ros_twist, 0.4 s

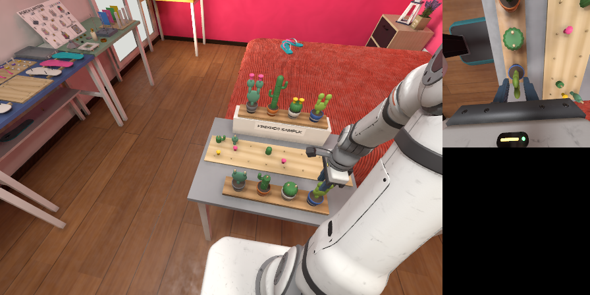R 387 -130 154, 0 0 -100, 100 -5 0, 30. Base. Camera -1 162 752, 63 10 -77, 16 -99 0

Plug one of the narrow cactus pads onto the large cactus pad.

twist: {linear: {x: 0.097, y: -0.073, z: 0.045}, angular: {x: 0.00, y: 0.00, z: 0.00}}
gripper: {position: 0.030}
cmd_vel: {linear: {x: 0.000, y: 0.000}, angular: {z: 0.000}}
